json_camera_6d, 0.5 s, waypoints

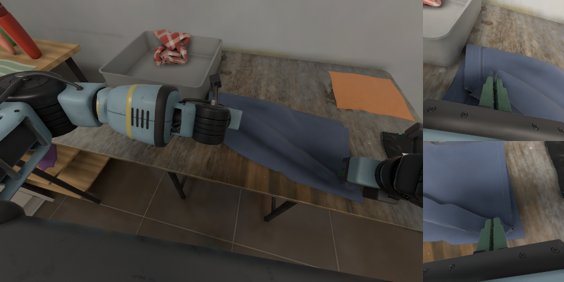R 326 81 393, 13 16 98, 96 23 -16, 3. L 43 -95 518, 22 -29 93, 96 22 -16, 5. Base. Head 9 54. Camera 1176, 0 -58 -81
{"right": {"position": [0.326, 0.081, 0.393], "rotation": [0.247, -0.961, 0.126, 0.961, 0.226, -0.161], "gripper": 0.003}, "left": {"position": [0.043, -0.095, 0.518], "rotation": [0.164, -0.932, -0.324, 0.962, 0.224, -0.157], "gripper": 0.005}, "base": [0.000, 0.000, 0.000], "head": [0.151, 0.950]}

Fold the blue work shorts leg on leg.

{"right": {"position": [0.333, 0.046, 0.379], "rotation": [0.247, -0.961, 0.126, 0.961, 0.226, -0.161], "gripper": 0.000}, "left": {"position": [0.046, -0.112, 0.515], "rotation": [0.163, -0.932, -0.324, 0.962, 0.223, -0.156], "gripper": 0.004}, "base": [0.000, 0.000, 0.000], "head": [0.153, 0.949]}
